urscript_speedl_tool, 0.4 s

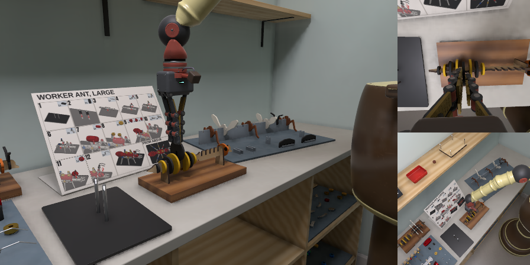R -62 191 781, 0 100 0, 73 -1 68, 5. Base. Camera 338, 0 23 97, 100 0 0

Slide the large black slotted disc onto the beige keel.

speedl(in_tool([0.001, -0.001, 0.020, 0.00, 0.00, 0.00]), a=5)
rq_move(255)
set_base([0.000, 0.000, 0.000])
